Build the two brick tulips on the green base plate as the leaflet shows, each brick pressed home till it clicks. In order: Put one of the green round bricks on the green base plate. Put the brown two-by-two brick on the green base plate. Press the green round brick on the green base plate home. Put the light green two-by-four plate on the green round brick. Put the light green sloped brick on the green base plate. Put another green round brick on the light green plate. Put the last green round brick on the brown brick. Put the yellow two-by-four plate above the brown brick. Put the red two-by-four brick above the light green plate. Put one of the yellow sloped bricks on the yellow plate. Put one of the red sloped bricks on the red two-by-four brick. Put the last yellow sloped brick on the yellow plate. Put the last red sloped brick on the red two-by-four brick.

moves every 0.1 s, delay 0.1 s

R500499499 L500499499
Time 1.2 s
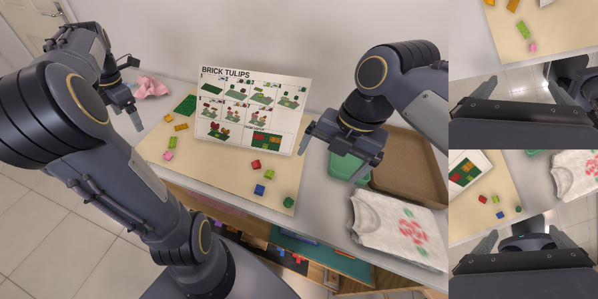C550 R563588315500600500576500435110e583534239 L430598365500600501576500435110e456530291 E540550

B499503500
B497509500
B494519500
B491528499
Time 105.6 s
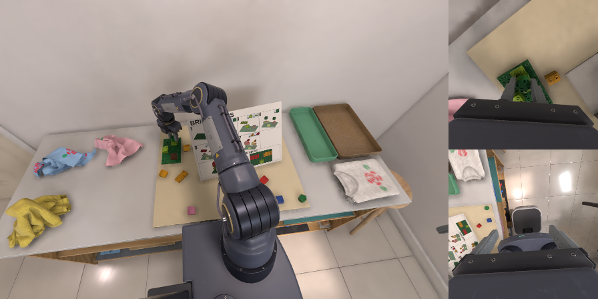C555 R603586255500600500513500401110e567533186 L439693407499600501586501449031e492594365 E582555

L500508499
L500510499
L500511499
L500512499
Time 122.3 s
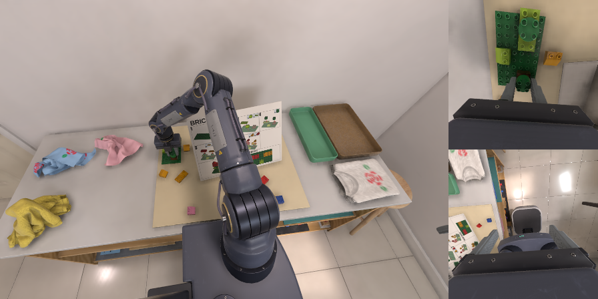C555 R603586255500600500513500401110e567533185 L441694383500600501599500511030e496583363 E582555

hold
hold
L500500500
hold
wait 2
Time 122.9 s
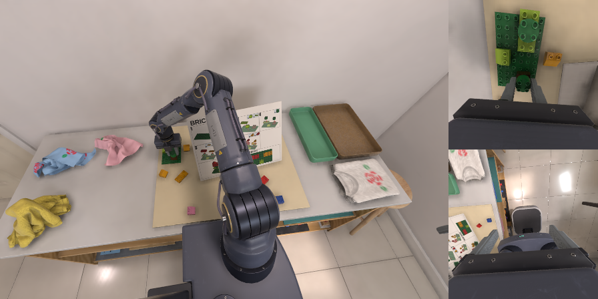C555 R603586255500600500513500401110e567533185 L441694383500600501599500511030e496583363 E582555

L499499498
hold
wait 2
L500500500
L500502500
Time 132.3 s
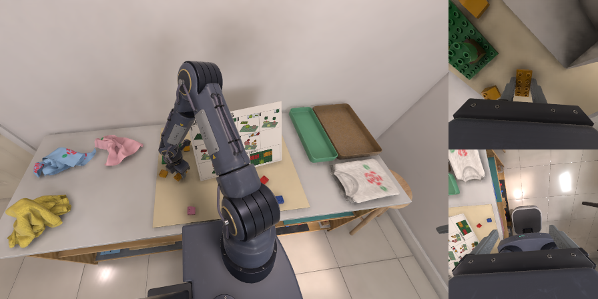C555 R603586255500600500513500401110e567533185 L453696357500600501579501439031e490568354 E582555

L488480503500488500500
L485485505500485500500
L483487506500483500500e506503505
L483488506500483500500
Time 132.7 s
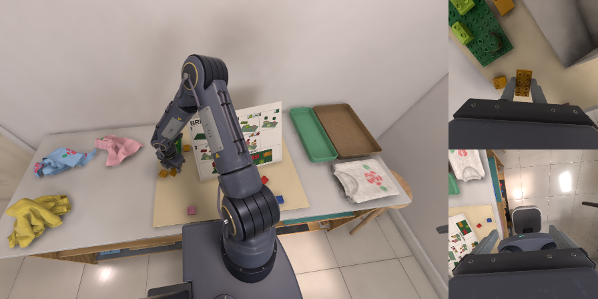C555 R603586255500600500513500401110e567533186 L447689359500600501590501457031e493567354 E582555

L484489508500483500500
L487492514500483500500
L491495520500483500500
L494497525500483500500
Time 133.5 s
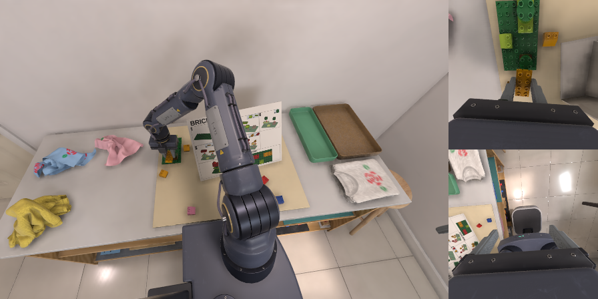C555 R603586255500600500513500401110e567533185 L440685378500600500600500506031e497575360 E582555

L501511520500495500500
L501512512500498500500
L500509505
L500505501
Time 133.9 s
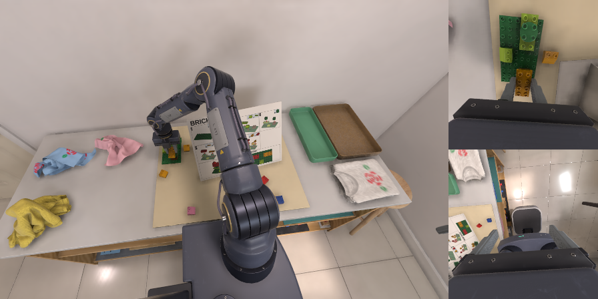C555 R603586255500600500513500401110e567533185 L440690384499600500599501511031e497581363 E582555

hold
hold
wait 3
L499498498
hold
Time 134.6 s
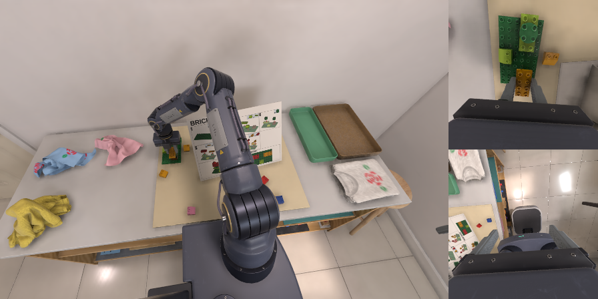C555 R603586255500600500513500401110e567533185 L440690384499600500599501511031e497581363 E582555

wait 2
L500500500
L501500500
L502501500
L502501500
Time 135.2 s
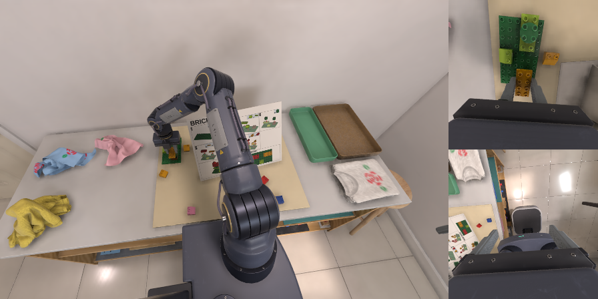C555 R603586255500600500513500401110e567533185 L441691384499600500599501511031e497581363 E582555

hold
hold
hold
L499499499
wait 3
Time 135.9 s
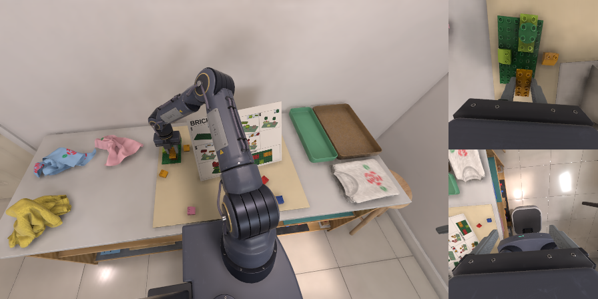C555 R603586255500600500513500401110e567533185 L441691384499600500599501511031e497581363 E582555

L500501500
L500503500
L500503499
L500504499
L501506499
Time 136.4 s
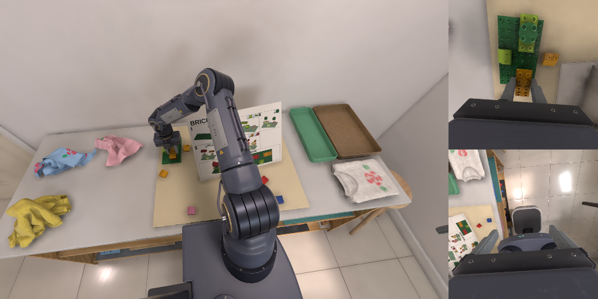C555 R603586255500600500513500401110e567533186 L441692384499600500599501511031e497582363 E582555

L501506499
L501506499
L501508499
L501509499
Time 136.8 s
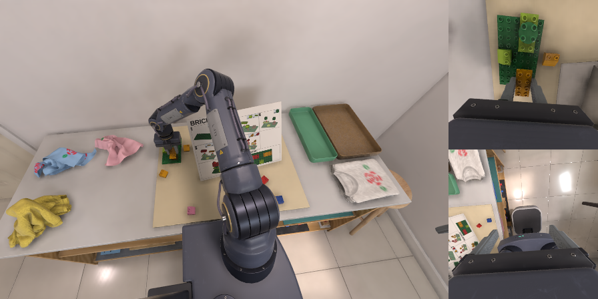C555 R603587255500600500513500401110e566533186 L441692385499600500599501511031e496582364 E582555

L500510499
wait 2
L501508499
L501505499
L501503499
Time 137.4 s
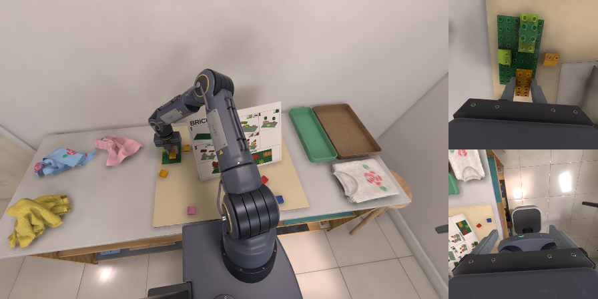C555 R603587255500600500513500401110e567533186 L441692385499600500599501511031e497582364 E582555

L501500499
L501499500
L501497500
L500496499
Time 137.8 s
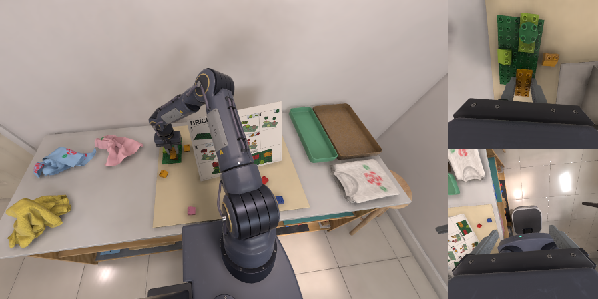C555 R603586255500600500513500401110e567533185 L441692384499600500599501510031e497582363 E582555

L499496498
L499497499
hold
hold
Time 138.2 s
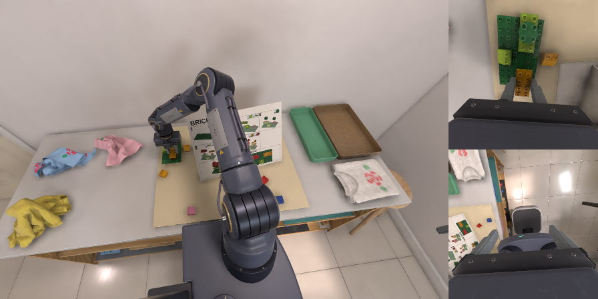C555 R603586255500600500513500401110e567533185 L441691384499600500599501511031e497581363 E582555

L500499499
hold
L500502499
L499504499500500500515
L499503499
hold
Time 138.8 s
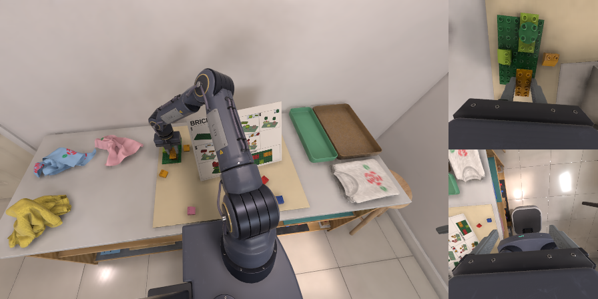C555 R603586255500600500513500401110e567533185 L441692384500600500599500510031e497582363 E582555

hold
hold
L500500499
hold
hold
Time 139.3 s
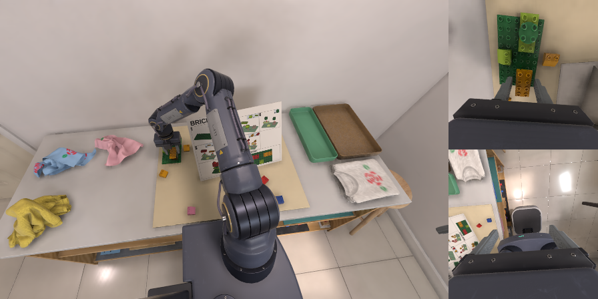C555 R603586255500600500513500401110e567533185 L441692384499600500599501511046e497582363 E582555

hold
L499494499
L499487500501500500505
L499482507
L499481515500500500517
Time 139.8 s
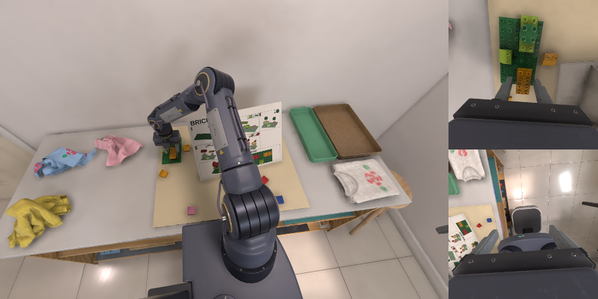C555 R603586255500600500513500401110e567533185 L441688385499600501599500511046e497580362 E582555

L500487528e507509505
L502493538500500500526
L507497542
L510497538500500500507
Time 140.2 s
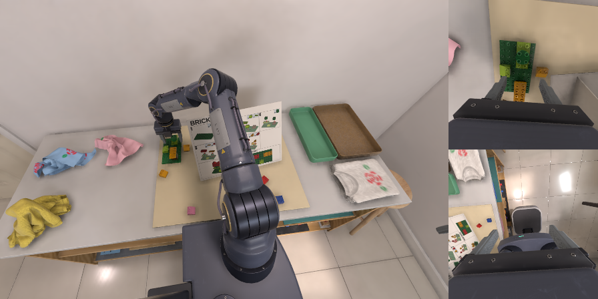C555 R603586255500600500513500401110e567533185 L442684400499600500599501511072e499584364 E582555

L518500536
L524503535500500500504
L528503533
L530501530501500500503
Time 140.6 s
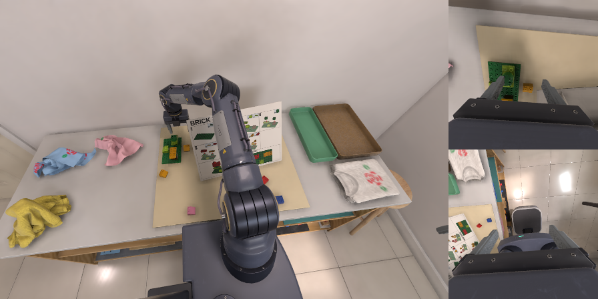C555 R603586255500600500513500401110e567533185 L451685415499600500599501511081e503591367 E582555

L533501527
L536503524
L539505518500501500500
L542506511500502500500
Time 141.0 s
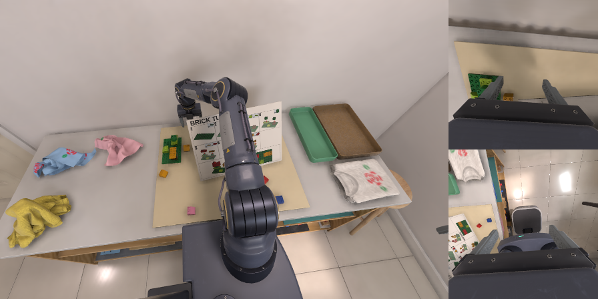C555 R603586255500600500513500401110e566533185 L467687425499600500599501510084e510594369 E582555

L542506508
L541505509501502500500e525501501
L542504510e526504501
L540502510500502499500
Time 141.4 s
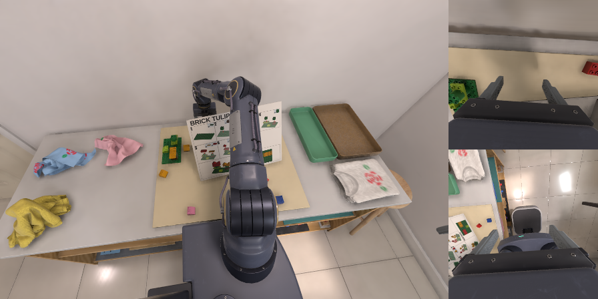C555 R603586255500600500513500401110e566533185 L485689429499600501600501508084e521593369 E582555

L541502511500502499500
L542503512
L543504511500501500500
L544504510
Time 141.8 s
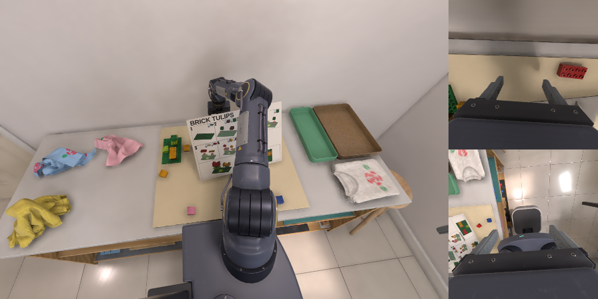C555 R603586255500600500513500401110e566533185 L503691435499600500600500505084e529596369 E582555

L544503511500501500500
L545503511
L539502509500501500500
L535501507
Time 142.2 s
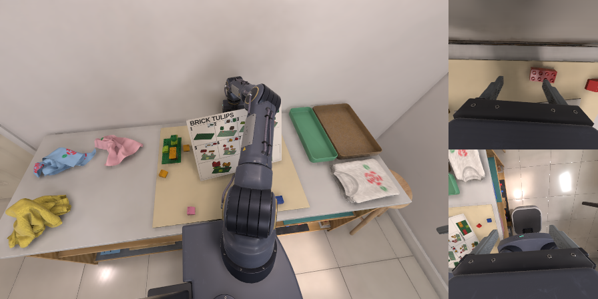C555 R603586255500600500513500401110e566533185 L521693439499600500600501504084e536601368 E582555

L524501505
L515501502
hold
L502499499
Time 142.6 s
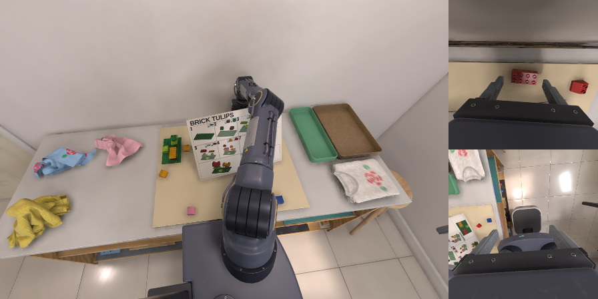C555 R603586255500600500513500401110e566533185 L529693441499600500600501504084e538604368 E582555

hold
hold
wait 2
Le493497501
Le489494501
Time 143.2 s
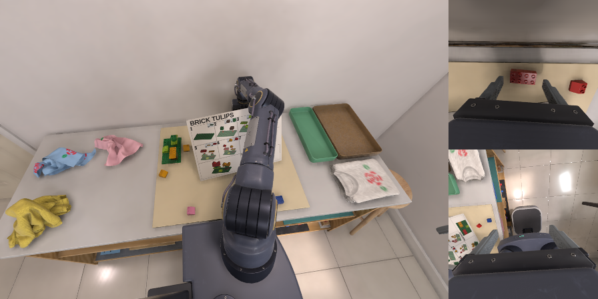C555 R603586255500600500513500401110e566533185 L529693441499600500600501504084e537603368 E582555

Le488494501
L499499499e489497501
Le487498502
hold
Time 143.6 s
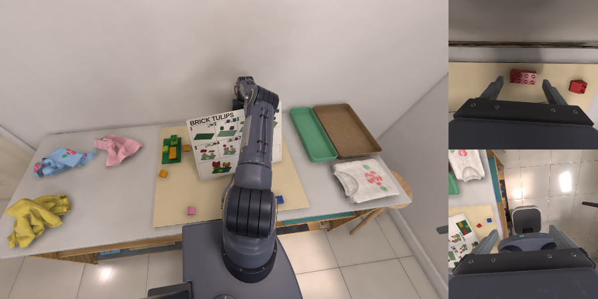C555 R603586255500600500513500401110e566533185 L529693441499600500600501504084e532600369 E582555

hold
hold
L500501499500501500497
L499504499
L499508499
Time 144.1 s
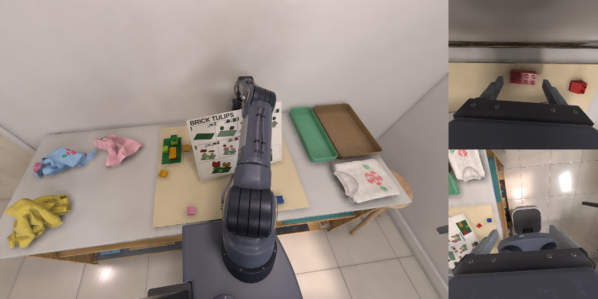C555 R603586255500600500513500401110e566533185 L529694441499600500600501503084e531601369 E582555

L499510499501500499496
L499511498
L499511498
L500509498
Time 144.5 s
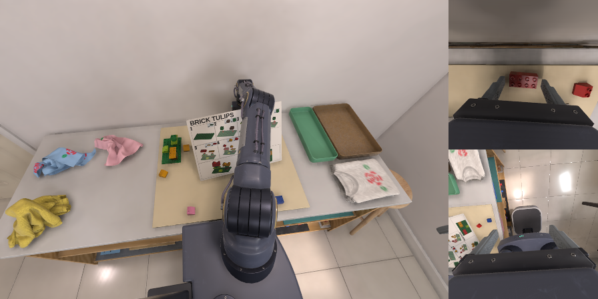C555 R603586255500600500513500401110e566533185 L529698441500600501600500503077e531604370 E582555

L500505499
hold
L499500499
hold
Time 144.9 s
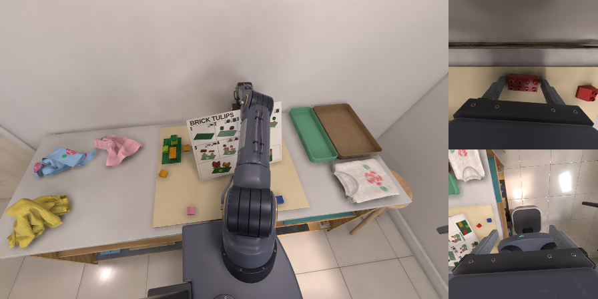C555 R603586255500600500513500401110e566533185 L529701441500600501600500503077e531606370 E582555

hold
L499498499500500500460
L499498499500500500460
L499499499500500500460
hold
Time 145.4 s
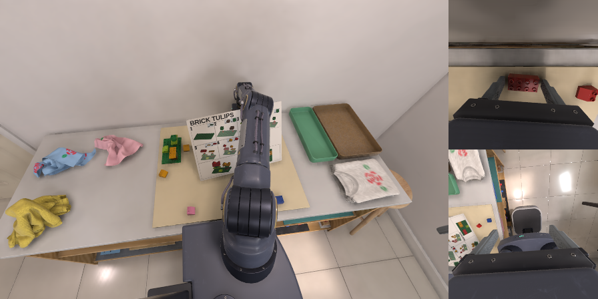C555 R603586255500600500513500401110e566533185 L529701441500600501600500503077e531606370 E582555

hold
L500498499500500500460
L500498499500500500490
L500499499500501500490
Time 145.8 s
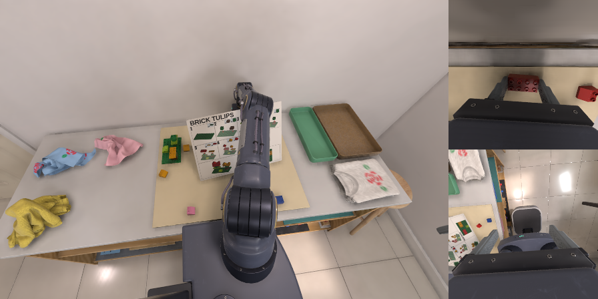C555 R603586255500600500513500401110e566533185 L529701441500600500600500503062e531606370 E582555

L499499499500501500490
hold
hold
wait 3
L500493498
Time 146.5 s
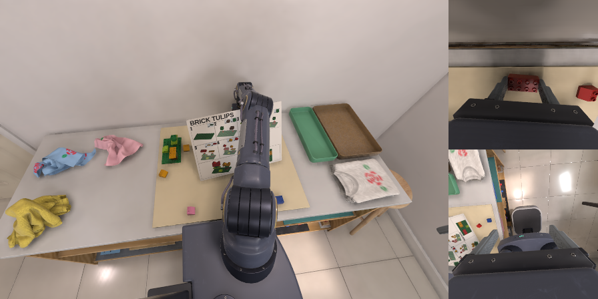C555 R603586255500600500513500401110e566533185 L529701441500600500600500502062e531607370 E582555

L500486497
L496478496
L489476494
L476480493
